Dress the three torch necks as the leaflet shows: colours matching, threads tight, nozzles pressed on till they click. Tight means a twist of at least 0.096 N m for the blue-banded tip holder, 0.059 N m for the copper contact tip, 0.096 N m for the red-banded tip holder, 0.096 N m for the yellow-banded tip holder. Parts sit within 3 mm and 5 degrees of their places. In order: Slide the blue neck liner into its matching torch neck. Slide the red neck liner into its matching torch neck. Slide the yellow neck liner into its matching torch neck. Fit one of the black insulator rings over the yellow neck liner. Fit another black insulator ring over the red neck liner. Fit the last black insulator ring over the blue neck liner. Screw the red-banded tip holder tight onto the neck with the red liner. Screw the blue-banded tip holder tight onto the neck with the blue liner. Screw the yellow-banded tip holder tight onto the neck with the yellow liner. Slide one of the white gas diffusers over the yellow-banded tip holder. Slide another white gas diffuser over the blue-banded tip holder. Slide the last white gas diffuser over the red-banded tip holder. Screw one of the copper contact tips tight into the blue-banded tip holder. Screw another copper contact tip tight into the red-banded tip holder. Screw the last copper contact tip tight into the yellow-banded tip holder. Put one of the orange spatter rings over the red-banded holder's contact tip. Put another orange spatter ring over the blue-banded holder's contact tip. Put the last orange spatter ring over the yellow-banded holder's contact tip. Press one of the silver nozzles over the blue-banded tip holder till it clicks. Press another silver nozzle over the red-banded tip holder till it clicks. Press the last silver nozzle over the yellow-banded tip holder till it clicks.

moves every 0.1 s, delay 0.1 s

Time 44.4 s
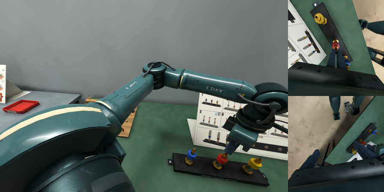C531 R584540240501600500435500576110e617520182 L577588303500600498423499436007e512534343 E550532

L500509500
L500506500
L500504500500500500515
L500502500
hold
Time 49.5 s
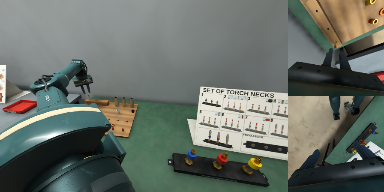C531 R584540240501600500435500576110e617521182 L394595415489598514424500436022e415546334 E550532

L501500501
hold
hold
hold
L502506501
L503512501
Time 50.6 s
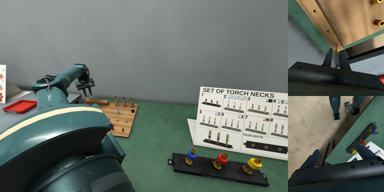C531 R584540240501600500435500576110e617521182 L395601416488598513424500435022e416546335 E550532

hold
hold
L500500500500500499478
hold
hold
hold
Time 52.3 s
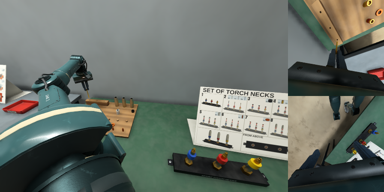C531 R584540240501600500435500576110e617521183 L395588416489598513423500436007e417545336 E550532

hold
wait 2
L511499494500502500500
L523498487500503500500e483507482
L535497480500504499500e480509478
L544496475500504499500e481508478
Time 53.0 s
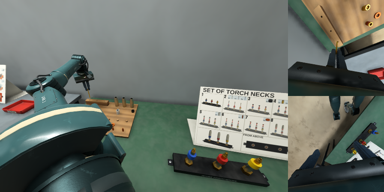C531 R584540240501600500435500576110e617520182 L399587413488598514422499437007e413545332 E550532

L549495472500504499500e484506480
L550495471499504499500e489505485
L551495471499504499500e493504490
L551495471499504499500e496504494
L551494471499504499500e498502497
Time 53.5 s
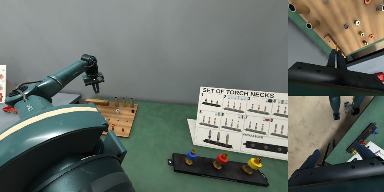C531 R584540240501600500435500576110e617521182 L426585399490598515417500444007e405550322 E550532

L550494471499504499500e501502501
L551494471499505499500
L550494472500505499500
L550495472500504500500
L550495472499504500500
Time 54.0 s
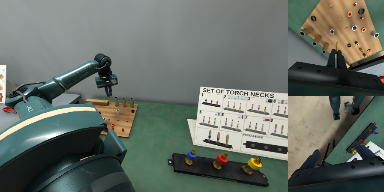C531 R584540240501600500435500576110e617521182 L449582386491598516413500450007e406550323 E550532

L551494472499504499500
L550494471499504499500
L550494471500504500500
L549494472500504500500
L549494472499504499500
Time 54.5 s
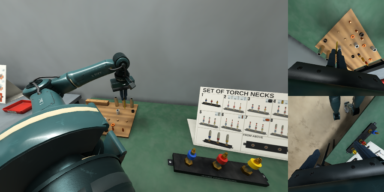C531 R584540240501600500435500576110e617521182 L475579371492598516410500456007e414546333 E550532

L549495472499504499500
L549494473500504500500
L549494472500504500500e542488525
L549494472500504500500e545486523
L549494473500504499500e548483519
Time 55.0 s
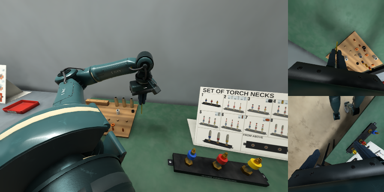C531 R584540240501600500435501576110e617521182 L504575355493598517407500463007e437539349 E550532

L549494473499505499500
L548494473499505500500
L549495472500504500500
L549495473500504500500
L549494473500504499500e554481498
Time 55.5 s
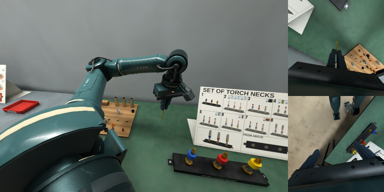C531 R584540240501600500435501576110e617520182 L527572342494598517405499470007e460533355 E550532

L549494473500504499500e553478493
L549494473500504499500e553482489
L550494473500504499500e553488486
L549494473500504499500e553491482
L549494473500504499500e550492479
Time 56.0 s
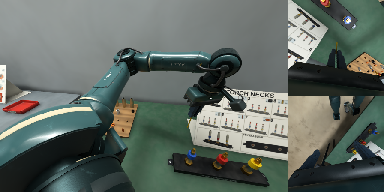C531 R584540240501600500435501576110e617521182 L554570328495598517403499477007e488524351 E550532

L549494473500505499500
L550494474501505499500
L550494474501504499500
L550494473500504499500
L550494473500505499500
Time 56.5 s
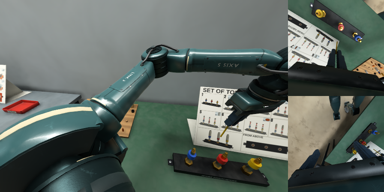C531 R584540240501600500435501576110e617521182 L582566312497598517401500485007e519521334 E550532

L549495474501505499500
L544501477501504499500
L535507482500504499500
L520512491
L507513498
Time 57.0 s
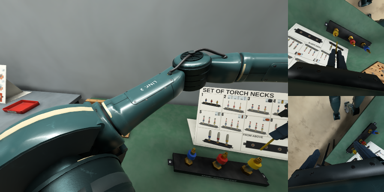C531 R584540240501600500435500576110e617521183 L602566300498599517400499492007e533522317 E550532

L500509501
hold
hold
hold
hold
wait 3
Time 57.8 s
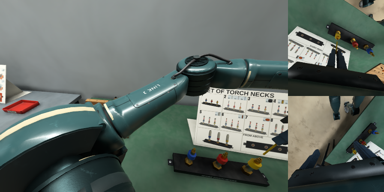C531 R584540240501600500435500576110e617521182 L604570299499599517400500493007e534524316 E550532

L500505499
L500509498
L500510498
L500508498
L500506499
L500504499
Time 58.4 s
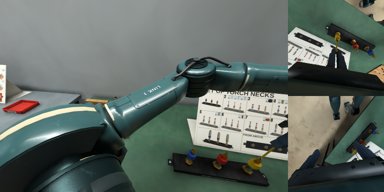C531 R584540240501600500435500576110e617521182 L604574298499599517400500493007e535526316 E550532

hold
hold
hold
L500502500
L500504500
L500504500
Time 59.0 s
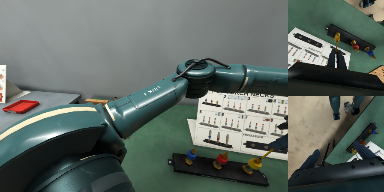C531 R584540240501600500435500576110e617521182 L604575298499599517400500493007e535526316 E550532

L500503500
hold
hold
hold
L500506500
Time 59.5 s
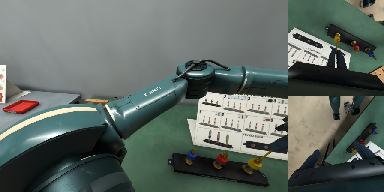C531 R584540240501600500435500576110e617521182 L604576298499598517400500493007e535527317 E550532

L499512500
L499518500
L500521501499500499500
L500521500
L500519500
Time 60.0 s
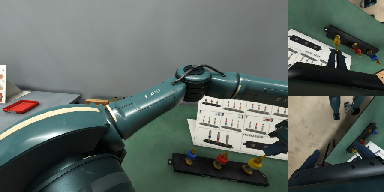C531 R584540240501600500435500576110e617521182 L604584299500599517400501492007e535530318 E550532

L500516500
L500514500
L500511500
L500509500
L500506500
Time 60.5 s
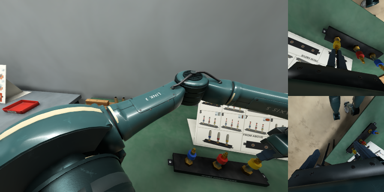C531 R584540240501600500435500576110e617521182 L604591298500599516400501492007e535534319 E550532

L500504500500500501515
L500502500
hold
hold
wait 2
L500492500499493499500
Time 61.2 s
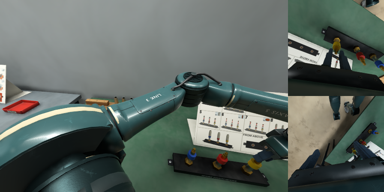C531 R584540240501600500435500576110e617521182 L604593298499599516400500492022e535536319 E550532

L498484500499485499500
L493476503498480499500
L487474507498480500500
L478481515498481500500
L470491519498481499513
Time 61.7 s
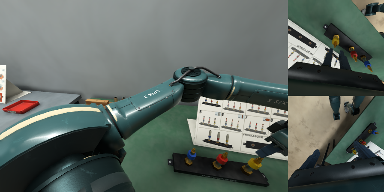C531 R584540240501600500435500576110e617521182 L600583300496599513406501465022e531530323 E550532

L465500523498480499500
L464504523498481500500
L465507522498481500500
L466507522498481499500
L465507523498480499500
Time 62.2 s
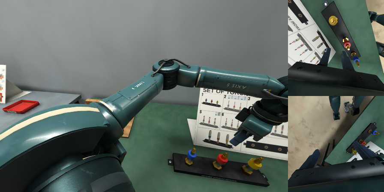C531 R584540240501600500435500576110e617521182 L584583311494599509422501438035e519531337 E550532

L465506523499481499500e465500523
L465506523499481499500e463500521
L465505522498481499500e462502519
L465506523498480499500
L466506524499480499500
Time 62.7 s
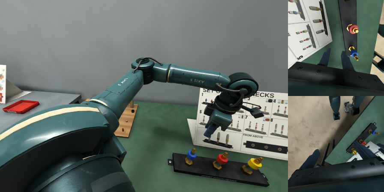C531 R584540240501600500435500576110e617521182 L566586323494600504448501414035e499532349 E550532

L467506524499481499500
L467506523499481499500
L467506524499481499500
L467506524500481499500
L468506525500481498500
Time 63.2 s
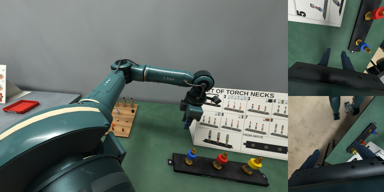C531 R584540240501600500435500576110e617521182 L547590337496600501485500401035e473536356 E550532

L468506525500481498500
L468505525500481499500
L468506525500481499500
L469506526500481499500e462502494
L469506527500481499500
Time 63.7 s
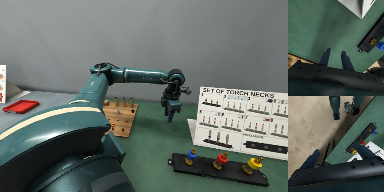C531 R584540240501600500435500576110e617521182 L531593349499600500517500401035e456539355 E550532

L469505527500481499500
L469506527500481500500
L469506527500480500500
L469506527500481500500
L469506528500481500500
